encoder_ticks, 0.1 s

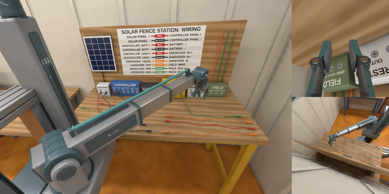R joints -45 93 175 175 3 -72 -8, 671 641 96, 23 30 -93, -79 61 0, 28. Torso joints 630. Base. Camera 401 -263 673, -13 83 -54, 99 12 -5
1534,3110,175,175,2081,1232,1961,28,630,0,0,2048

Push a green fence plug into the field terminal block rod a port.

1563,3108,184,184,2034,1236,2080,28,630,0,0,2048
